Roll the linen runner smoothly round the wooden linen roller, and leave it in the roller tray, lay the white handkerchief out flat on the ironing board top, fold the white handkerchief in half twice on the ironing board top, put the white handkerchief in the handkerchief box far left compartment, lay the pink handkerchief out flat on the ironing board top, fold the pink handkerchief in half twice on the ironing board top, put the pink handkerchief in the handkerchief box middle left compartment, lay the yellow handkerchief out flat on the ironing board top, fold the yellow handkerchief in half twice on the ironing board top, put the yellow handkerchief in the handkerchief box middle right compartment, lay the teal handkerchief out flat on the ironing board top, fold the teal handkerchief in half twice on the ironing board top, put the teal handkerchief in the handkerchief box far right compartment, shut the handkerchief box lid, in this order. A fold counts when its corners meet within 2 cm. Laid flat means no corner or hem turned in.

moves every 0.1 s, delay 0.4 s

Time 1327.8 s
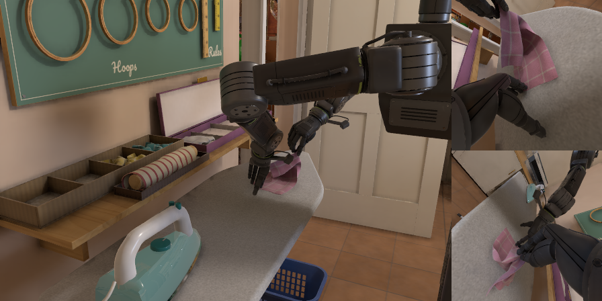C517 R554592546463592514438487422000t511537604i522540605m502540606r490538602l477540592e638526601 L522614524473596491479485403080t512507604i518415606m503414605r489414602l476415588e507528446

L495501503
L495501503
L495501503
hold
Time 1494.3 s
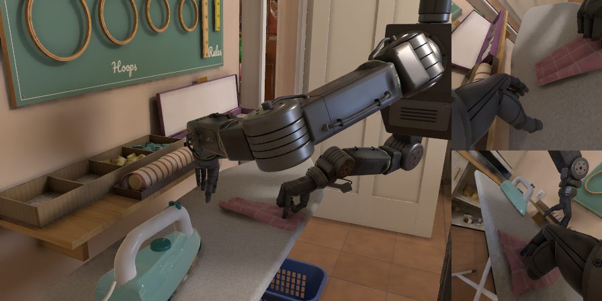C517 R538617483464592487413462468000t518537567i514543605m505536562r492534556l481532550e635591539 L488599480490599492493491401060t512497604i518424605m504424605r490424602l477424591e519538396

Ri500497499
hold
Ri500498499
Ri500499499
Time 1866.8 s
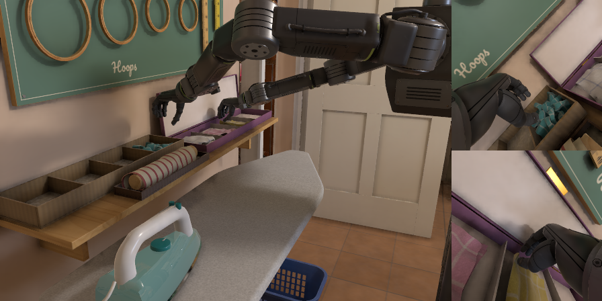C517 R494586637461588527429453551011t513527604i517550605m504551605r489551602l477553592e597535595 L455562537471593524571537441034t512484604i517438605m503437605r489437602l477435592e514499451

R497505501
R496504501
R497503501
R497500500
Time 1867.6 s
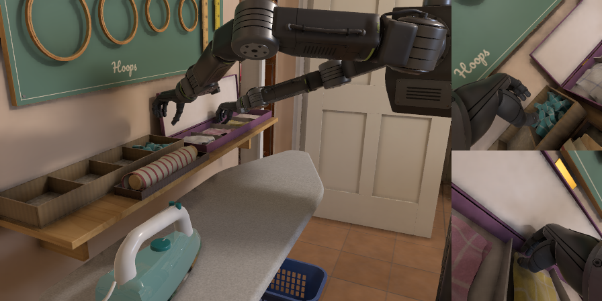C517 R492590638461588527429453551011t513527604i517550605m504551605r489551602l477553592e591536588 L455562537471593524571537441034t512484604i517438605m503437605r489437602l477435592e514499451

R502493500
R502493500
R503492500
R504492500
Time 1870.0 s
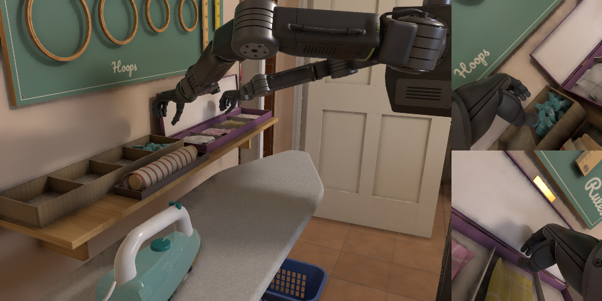C517 R496578639462588528428453551011t513527604i517550605m504551605r489551602l477553592e601529600 L455562537471593524571537441034t512484604i517438605m503437605r489437602l477435592e514499451

R506494499
R506495499
hold
hold
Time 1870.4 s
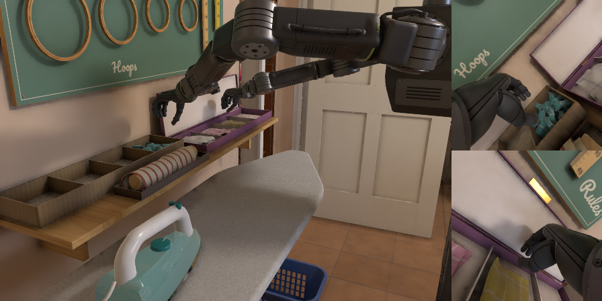C517 R498576639462588528428453551011t513527604i517550605m504551605r489551602l477553592e603528602 L455562537471593524571537441034t512484604i517438605m503437605r489437602l477435592e514499451

hold
hold
R508492489496497500500t500499500i500502500m500501500r500501500l500501500 L498500499499499500500t500499500m500501500r500501500l500501500
R515484478492494500500t500498500i500503500m500502500r500503500l500503500 L495500499498499501500t501494500i500502500m500502500e500502505
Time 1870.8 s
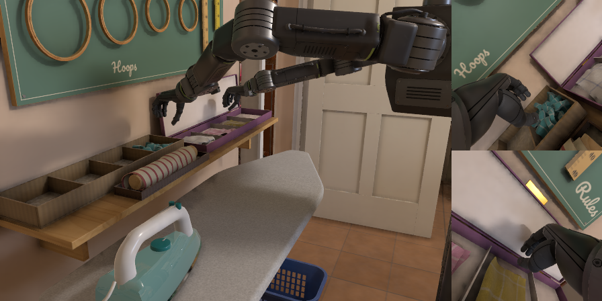C517 R499574639462588528428453551011t513527604i517550605m504551605r489551602l477553592e605527603 L455562537471593524571537441034t512484604i517438605m503437605r489437602l477435592e514499451

R521478469488492500500 L492499499497498501500t500497500i500501500m500501500e500502507
R524476465486491499500t500498500i500503500m500503500r500503500l500503500 L491499500497498501500t501491498i500505499m500503499r500501500l500501500e500504508
R524476464485490499500 L490499499497498501500t500502500i500500501m500501500e500504508
R523479465485490498500t500498500i500502500m500503500r500502500l500502500 L490500499497498501500t500502500i500499500m500499500r500501500l500501500e500504508
R521483466485490499500t500498500 L491500499497498501500t499505501m500500501e500504508
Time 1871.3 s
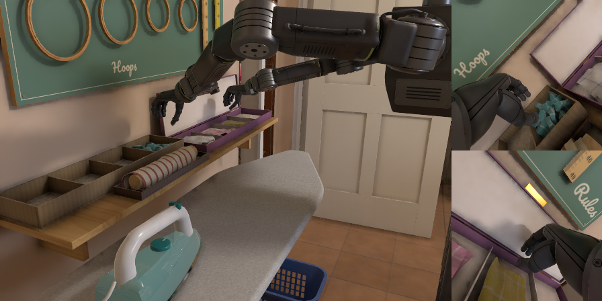C517 R501572637461589524427454551012t513527604i517552605m504551605r489552602l477554592e608526605 L454562537471593523572537441032t513483604i517438605m503438605r489437602l477436592e514499452

R519488466485490499500t500498500i500502500r500502500l500502500 L492500499497498501500t500502501i501500500r500501500l500501500e500503508
R518495466483491500500 L493501499i500501500m500501500e500503508
R516499467481491501500t500499500m500501500 L493501500497499501500l500501500e501503508
R514501468479491502500 L493501500498499501500
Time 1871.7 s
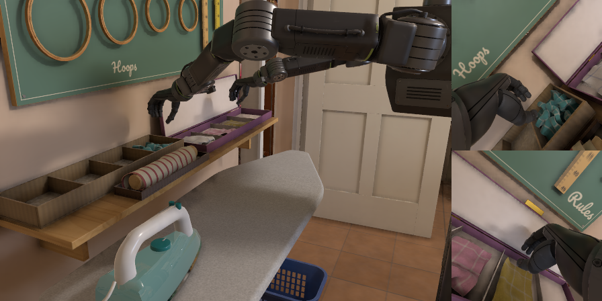C517 R507565626460591508422462550017t513525604i517554605m504554605r489555602l477557592e617520611 L451562537470593519573536441028t513480604i517440605m504439605r490438602l477436592e514500454

R512501469478491502500t500499500m500501500 L494501500498498501500t500498500r500501500
R511501469477492503500e509494503 L494501499498498501500t500499500
R511501470477492503500t500499500i500501500m500501500r500501500l500501500e507495502 L495501499498498501500i500499500l500501500
R510502470477492503500 L495501499498499501500i500501500m500501500
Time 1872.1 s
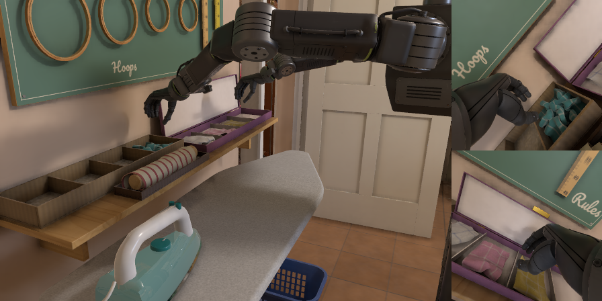C517 R513562615461591489418470548021t512523604i517556605m503556605r489557602l477558592e624517613 L448562537469594516573534441030t513482605i518440605m504440605r490439602l477437592e514501456

R509502471477492503500t500499500 L495501499498499501500
R508504471478492503500 L495502499498498501500
R507504472478493503500t500499500i500501500m500501500r500501500l500501500 L494502499497498502500t500499500
R507505471478493503500 L494502499e501506506
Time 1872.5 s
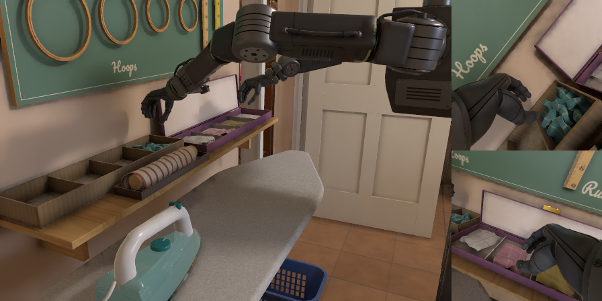C517 R516563605460585465414479547022t512522604i517557605m503557605r489557602l477559592e627516614 L446562537468594513574534442029t513481605i518440605m504440605r490440602l477438592e515502458

R508505470477492503500t500499500 L494501499498499502500i500499500r500501500l500501500e500508505
R509505469477492503500 L494501499498499501500i500501500m500501500e501508504
R509504469477492504500l500501500 L494501499498498501500t500499500i500499500m499500500e501506507
R510504469477493504500 L494502499498498501500i500501500m500501500
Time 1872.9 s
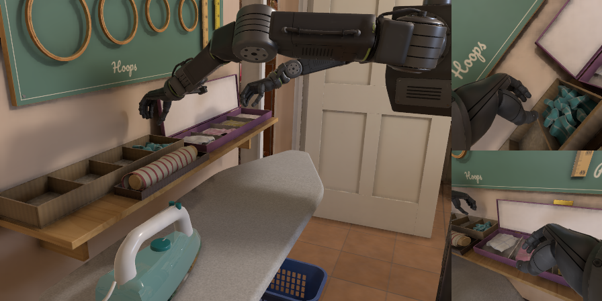C517 R518563596462573443411487543024t512521604i517557605m503558605r489558602l477559592e629519614 L444563537467594510575533442028t513481605i517441605m504441605r490440602l477438592e515502460

R511504469477495505500 L494502500498499501500
R511504468478496506500 L494502500497499501500
R510505466478497506500 L494501500i500501500r500501500l500501500
R509505465478497506500 L494501499497499501500
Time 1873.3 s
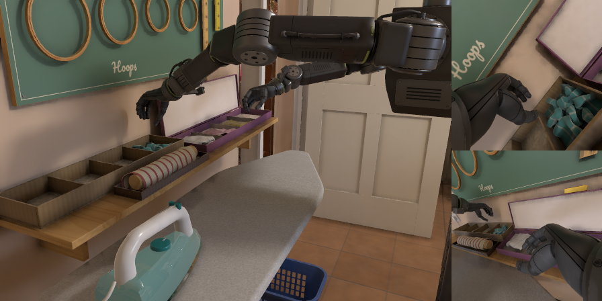C517 R521564586466556425408494538025t512521604i517558605m503558605r489559602l477560592e631529612 L442563536465593507575532442027t513480605i517441605m503441605r490441602l477439592e515504461

R509506465477497506500 L493501499m500501500
R510507466477497506500e507546470 L493502499498499501500
R510507468478497506500e507547467 L494502500498499501500
R508506476484498505500
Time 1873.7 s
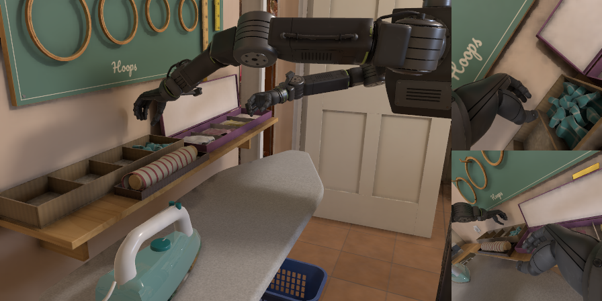C517 R524564576467535412406498534025t512521604i517558605m503558605r489559602l477561592e634539609 L440563537464593505575532442025t513480605i517442605m504442605r490441602l477439592e516505464

L499501500
hold
hold
hold
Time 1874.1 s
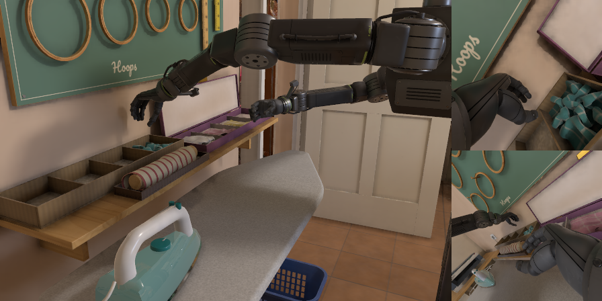C517 R526565565469512406405500531025t512521604i517558605m503558605r489559602l477561592e636552601 L437564536464593502576531442025t513480605i517442605m504443605r490442602l477440592e516506467

hold
R501503499 L501502499
R501509499e499509499 L501509499e500512500
R501519499e499518499 L501519499e500521500
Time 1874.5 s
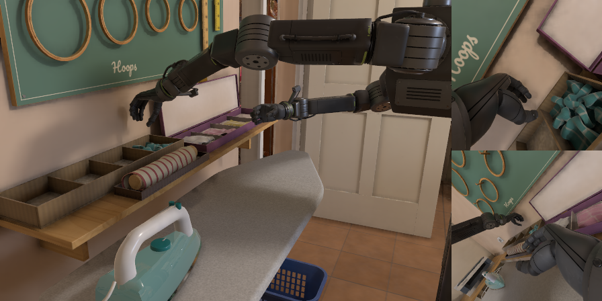C517 R527566562470503405405500530025t512521604i517558605m503558605r489559602l477561592e637557597 L437564537463593501576530442025t513480605i517442605m504443605r490442602l477440592e517506468

R501528500e499526499 L501528499e500530500
R501533500e499530498 L500532499e500533501
R501532500e499530498 L501532499e500532501
R501527499e499527500 L501527499e500528501
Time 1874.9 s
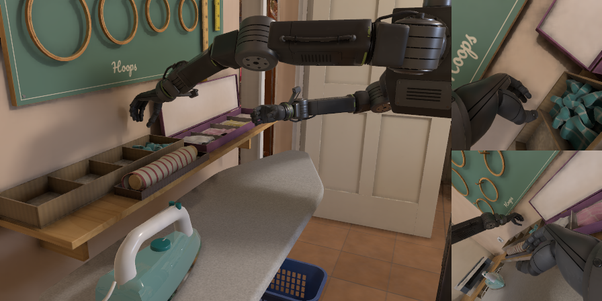C517 R527567562470503405405500530025t512521604i517558605m503558605r489559602l477561592e637558597 L437565537463593501576530442025t513480605i517442605m504443605r490442602l477440592e517507468

R501517499e499520502 Le500519500
Re499511503
hold
L501501499
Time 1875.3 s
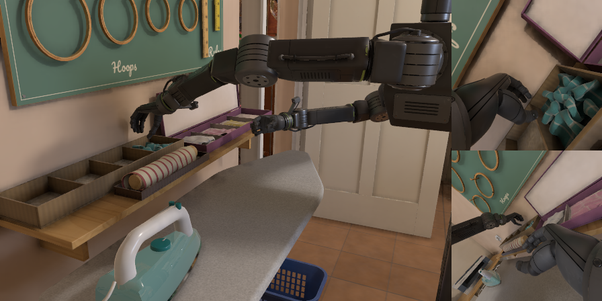C517 R527577562470503405405500530025t512521604i517558605m503558605r489559602l477561592e637568596 L437576537463593501576530442025t513480605i517442605m504443605r490442602l477440592e517518468

hold
hold
L500506500
L499510500
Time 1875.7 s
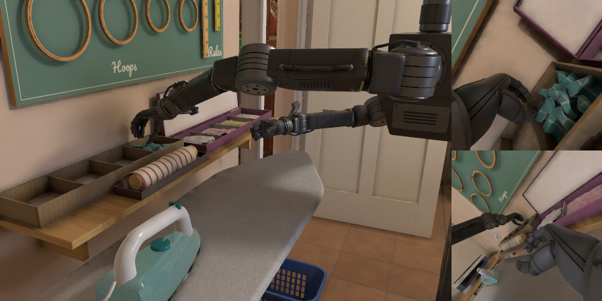C517 R527579562470503405405500530025t512521604i517558605m503558605r489559602l477561592e637571597 L437577537463593501576531442025t513480605i517442605m504443605r490442602l477440592e516520468

L498514500
L498516500499500500500
L497517500
L497516500
L498512500
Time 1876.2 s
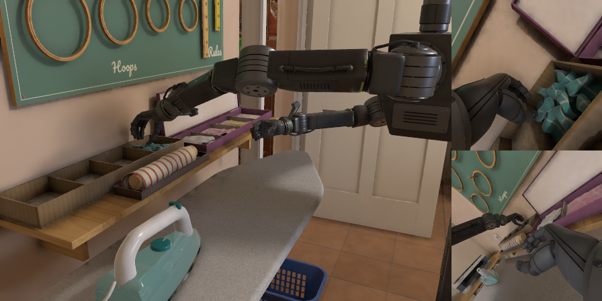C517 R527579562470503405405500530025t512521604i517558605m503558605r489559602l477561592e637571597 L436579537463593501576530442025t513480605i517442605m504443605r490442602l477440592e517521468

L499506500500500501500
hold
hold
hold
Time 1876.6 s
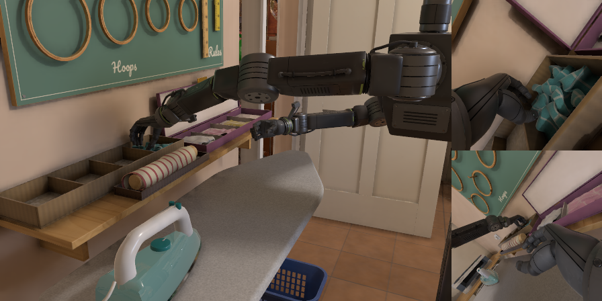C517 R527579562470503405405500530025t512521604i517558605m503558605r489559602l477561592e637571597 L435584537464593500576530442025t513480605i517442605m504443605r490442602l477440592e518526471

hold
L501502499
L501504500
L501506500
L501507500
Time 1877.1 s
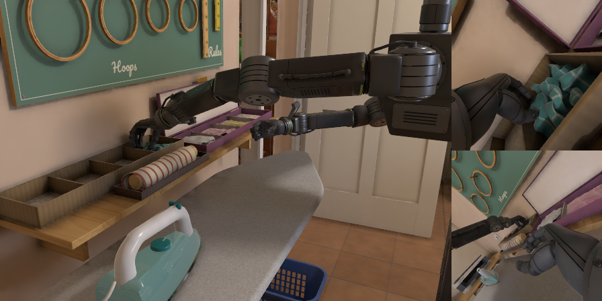C517 R527579562470503405405500530025t512521604i517558605m503558605r489559602l477561592e637571597 L435585537463593500576530442025t513480605i517442605m504443605r490442602l477440592e518527472

L502507501
L501508501
L501508501
L501508500
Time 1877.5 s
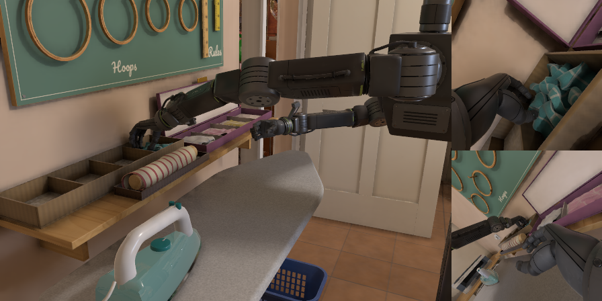C517 R527579562470503405405500530025t512521604i517558605m503558605r489559602l477561592e637571597 L435586537463593500576530442025t513480605i517442605m504443605r490442602l477440592e518528473

L501506500
hold
L502504499
hold
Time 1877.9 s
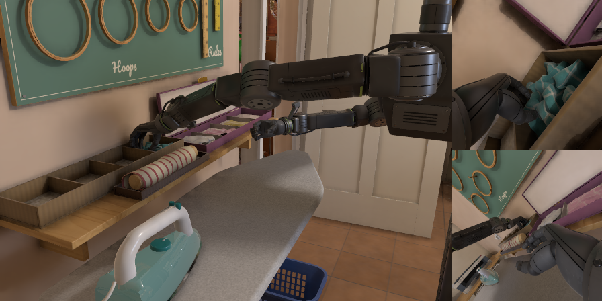C517 R527579562470503405405500530025t512521604i517558605m503558605r489559602l477561592e637571597 L435588538463593500576530442025t513480605i517442605m504443605r490442602l477440592e519530474

hold
hold
hold
Lt500496500i500504500m500504500r500504500l500505500
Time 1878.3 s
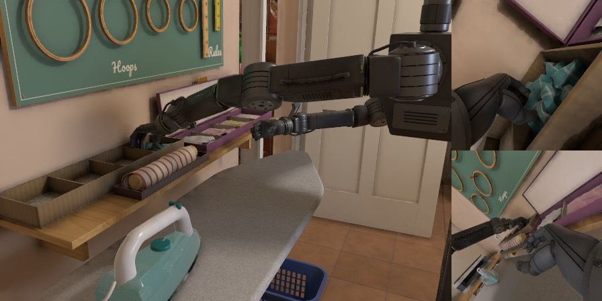C517 R527579562470503405405500530025t512521604i517558605m503558605r489559602l477561592e637571597 L435589538462593500576531442025t513479605i517442605m504443605r490442602l477440592e520531475

hold
Lt500498499i500499500m499500500r500504500l501506500
Lt500492498i500503499m500502499r500505500l501508500
L501504498t501485496i500506499m500504499l501508500
Lt501482495i500509498m501505499
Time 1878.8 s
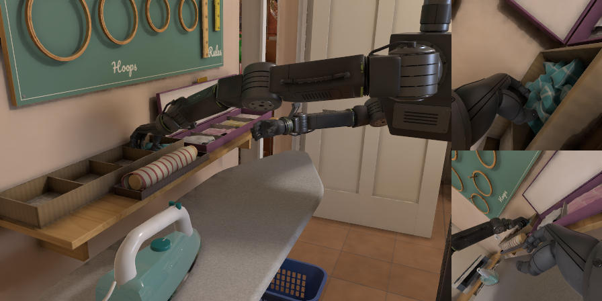C517 R527579562470503405405500530025t512521604i517558605m503558605r489559602l477561592e637571597 L435589538462593500575531442021t513478605i517444605m504444605r490444602l476440592e520531475

L501504498501499499500r500502500
Lt501492497i500505498m500503499r500503500l501509499
L501505497m500503499
Li500506498
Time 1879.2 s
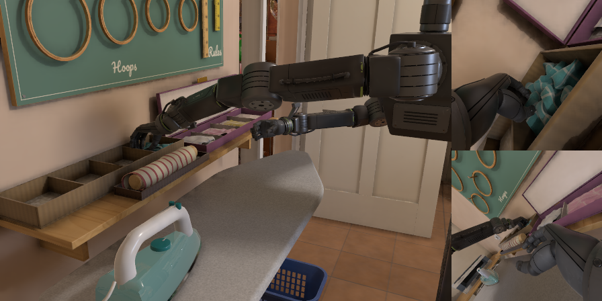C517 R527579562470503405405500530025t512521604i517558605m503558605r489559602l477561592e637571597 L435589538462593500575531442006t514467602i517449604m503448604r490449602l476442593e520531475

L501506497m500502500r500501500
Lr500501500l502509499
Lt500494497
Lt500493497i499507498m500502499r500501500
hold
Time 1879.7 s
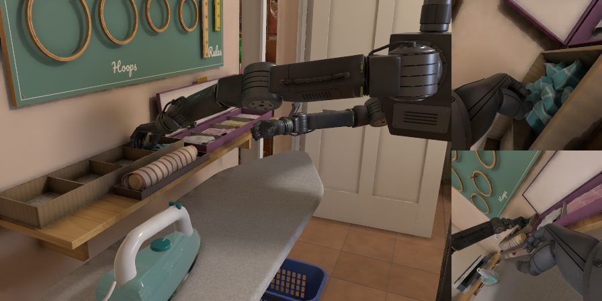C517 R528579562470503405405500530025t512521604i517558605m503558605r489559602l477561592e637571597 L435588538462592500575531442000t514462601i518450604m504452604r490452602l475443593e520531475

Lr500501500
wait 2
L502505497t501490496i500508497m500503499
L502503497
L502501498l502509499
L502499498t501490495i499509497r500501500
L503497498502500499500m500503499
L503495498502500499500l501506499
L503493498
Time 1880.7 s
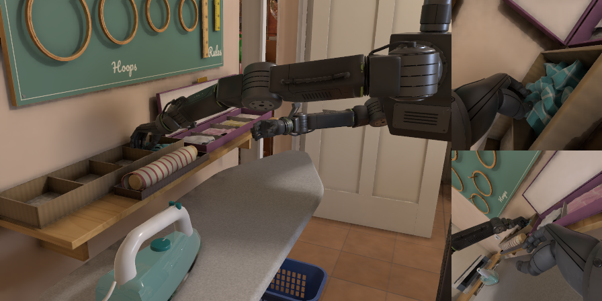C517 R527579562470503405405500530025t512521604i517558605m503558605r489559602l477561592e637571597 L435588538462592500575531442000t514461601i518450604m503452604r490454602l475444593e520531475

L502492498t501489495
L502491498501500499500t500495498i500506498m500501499
L502492498t500500501i500504499m500500501l501501500
L502492498501500500500
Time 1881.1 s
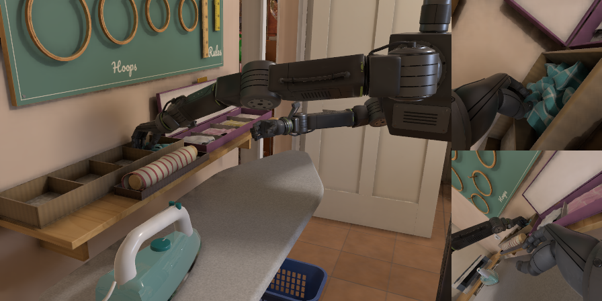C517 R527580562470503405405500530025t512521604i517558605m503558605r489559602l477561592e637571597 L435588538462593501576531443000t514462601i518450604m503453604r490455602l476451592e519530473

L502492499501500500500t500499500m500501500
L502492500t500497499i500504499r500501500l500501500
L502492500502500500500
L502492500
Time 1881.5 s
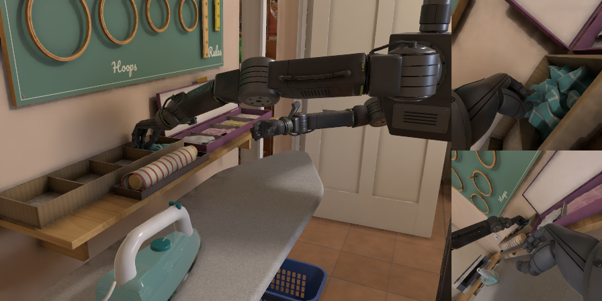C517 R527579562470503405405500530025t512521604i517558605m503558605r489559602l477561592e637571597 L435585538463593502576531443000t513462602i518451604m503453604r490455602l477453592e518527471

L502492499r500501500
L502492499
L502492499501501500500
L502492499e499492498
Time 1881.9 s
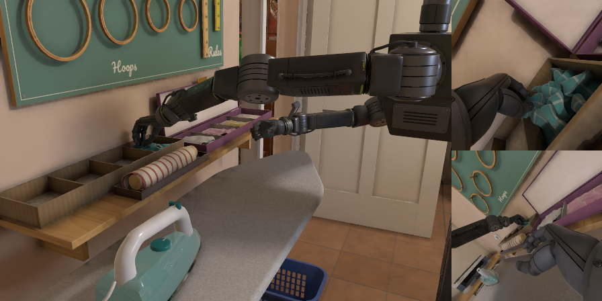C517 R527579562470503405405500530025t512521604i517558605m503558605r489559602l477561592e637571597 L436582538463593503576532443000t513463603i518452605m503453604r490456602l477454592e517526470

L502492499
L502492499501500500500
L502493499
hold
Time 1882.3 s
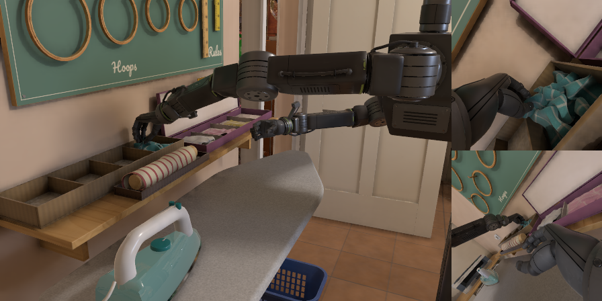C517 R527579562470503405405500530025t512521604i517558605m503558605r489559602l477561592e637571597 L436580538463593504576533444000t513463603i518452605m503453604r490456602l477454592e517524469

hold
hold
hold
hold
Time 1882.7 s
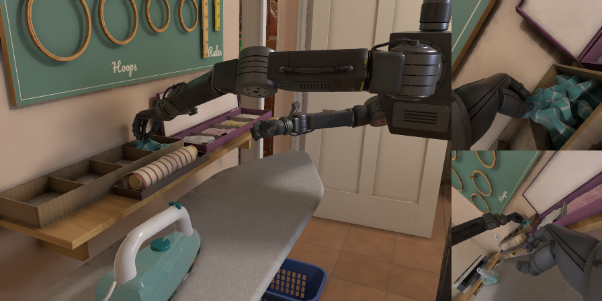C517 R527579562470503405405500530025t512521604i517558605m503558605r489559602l477561592e637571597 L436577538463593505576533443000t513463603i518452605m503453604r490457602l477454592e517522468

R501499499 L501499499
R501493499e499495501 L501493499e500493502
R501484499e499486501 L501484499e500484501
R501475500e499477501 L501475500e500476501
R501469500e499471501 L502469500e500471500
R501468499e499469501 L501468499e500470500
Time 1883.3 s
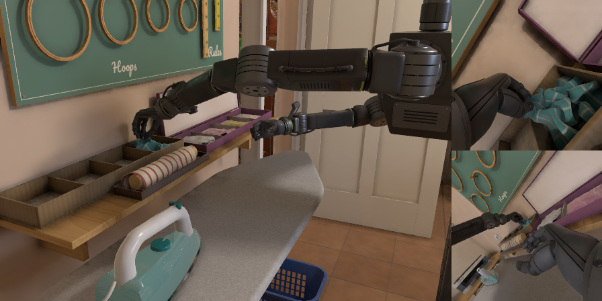C517 R527579562470503405405500530025t512521604i517558605m503558605r489559602l477561592e637571597 L436577538463593505576533444000t513463603i518452605m503453604r490457602l477454592e516521468

R501473499e499471499 L501472499e500472501
R501482499e499479498 L501481499e501479502
hold
hold
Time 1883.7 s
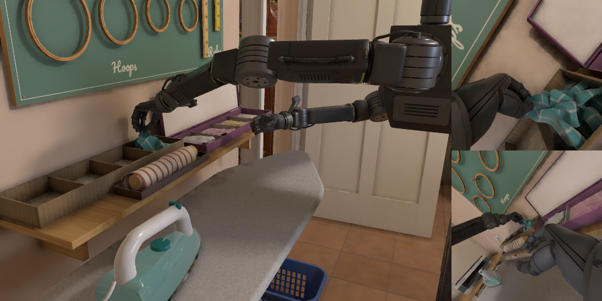C517 R527573562470503405405500530025t512521604i517558605m503558605r489559602l477561592e637565597 L436570538463593505576533444000t513463603i518452605m503453604r490457602l477454592e516515468

hold
hold
hold
hold
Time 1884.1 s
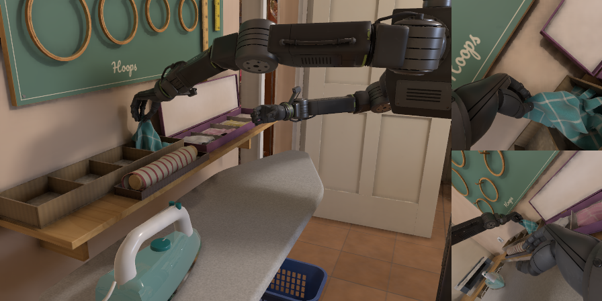C517 R527566562470503405405500530025t512521604i517558605m503558605r489559602l477561592e637558597 L436563538463593505576533444000t513463603i518452605m503453604r490457602l477454592e517508468

L503492500502501501500
L504485500505502502500
L505478501507502504500
L506475501508502504500
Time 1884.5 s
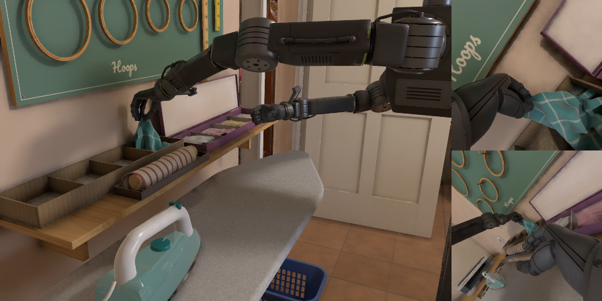C517 R527566562470503405405500530025t512521604i517558605m503558605r489559602l477561592e637558597 L436563538463593505576533444000t513463603i518452605m503453604r490457602l477454592e517508468

L508474500508502505500
L510474500508503504500
L510473499508503505500t500496498i499504499m500501500
L510472499508503505500t500497499
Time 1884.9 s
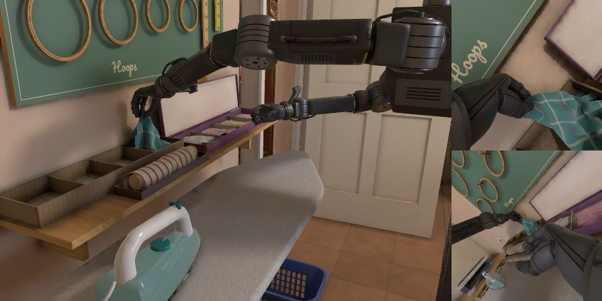C517 R527566562470503405405500530025t512521604i517558605m503558605r489559602l477561592e637558597 L437560538462592509574536444000t513463603i518452605m503453604r490457602l477454592e516506465

L511473498508503505500t501495498i499505499l500501500
L511473498508503504500t501492497i500506498m500502499e499492479
L512472497508503504500t501490496i500507498
L512469496508504504500t502488495i500508497m501503499
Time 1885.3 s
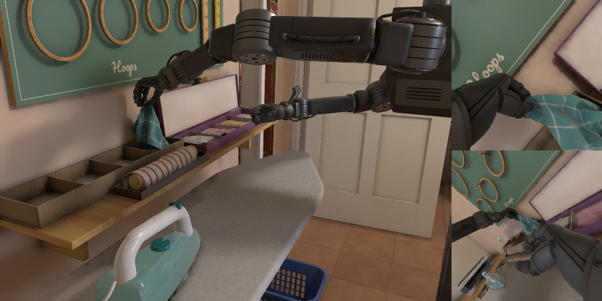C517 R527566562470503405405500530025t512521604i517558605m503558605r489559602l477561592e637558597 L439552539458589517571544445000t513463603i518452605m503454604r490457602l477454592e515503458

L513468494508505505500t501494498i499505498m501501500r500501500
L513467492508505505500t501492497i499506498m500502500
L515466490508505504500t501490496i499507497m500503499
L516465489508505504500t502488495i499508497
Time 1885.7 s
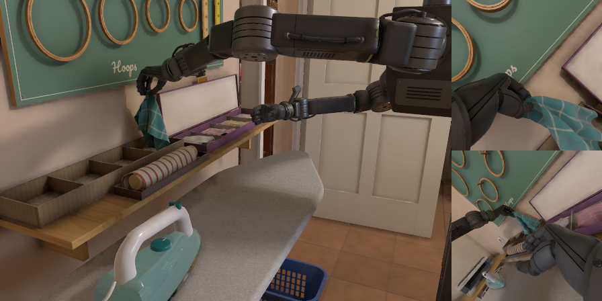C517 R527566562470503405405500530025t512521604i517558605m503558605r489559602l477561592e637557597 L442543539454585526567552447000t513463603i518452605m503454604r490457602l477455592e514501451

L519465489507505504500t502486494i499510496m500504498l500501500
L520467490507505504500t502485493
L516476493505504503500e504494481
hold
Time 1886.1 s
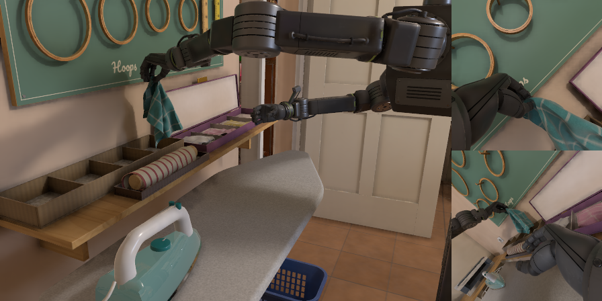C517 R527566562470503405405500530025t512521604i517558605m503558605r489559602l477561592e637557597 L445533537451580535562560449000t513463603i518452605m503454605r490457602l477455592e514500443

L504495498t502488495i500509497
Lt501494498i500506498m501502499
Lt501496499i500505499
Lr500501500
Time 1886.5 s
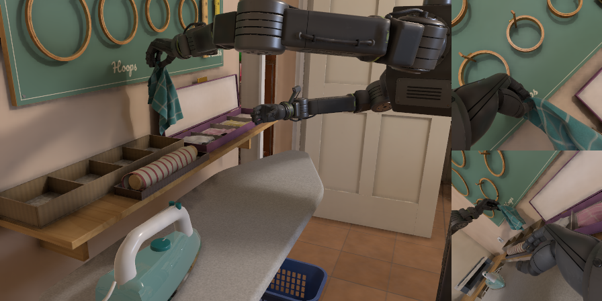C517 R527566562470503405405500530025t512521604i517558605m503558605r489559602l477561592e637557597 L451522534450575543557566451000t512462603i517452605m503454605r490457602l477456592e515498435

hold
Lt501495498i500505498l500501500
hold
hold
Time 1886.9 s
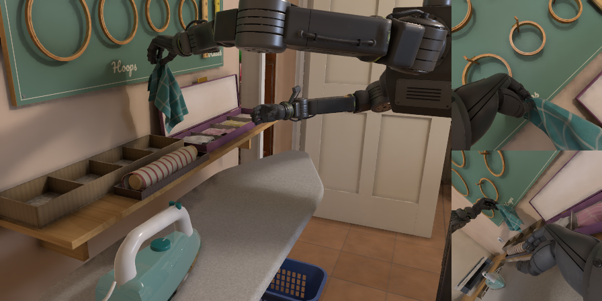C517 R527566562470503405405500530025t512521604i517558605m503558605r489559602l477561592e637558597 L451521534450575544556567451000t513463603i517452605m503454605r490457602l477456592e516497434

hold
hold
hold
hold
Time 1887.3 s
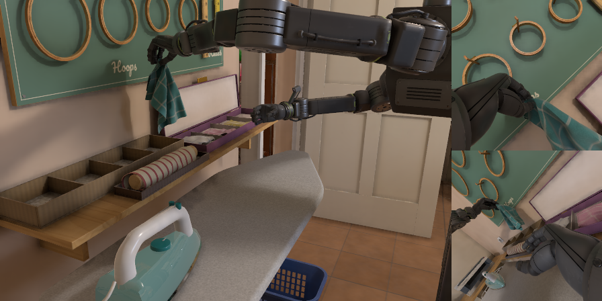C517 R527566562470503405405500530025t512521604i517558605m503558605r489559602l477561592e637558597 L451521534450575544556567451000t513463603i518452605m504454605r490458602l477457592e516497434

hold
hold
hold
hold
